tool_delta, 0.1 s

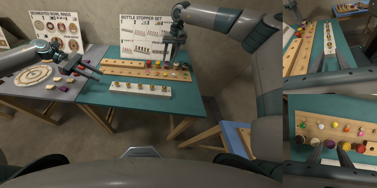R 191 387 586, 0 100 0, -99 0 12, 53. L -238 367 397, 84 53 -11, -13 0 -99, 42. Base. Camera 470, 0 80 59, 100 0 0

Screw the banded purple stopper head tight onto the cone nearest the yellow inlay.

R500503522 L500500500 B500500500
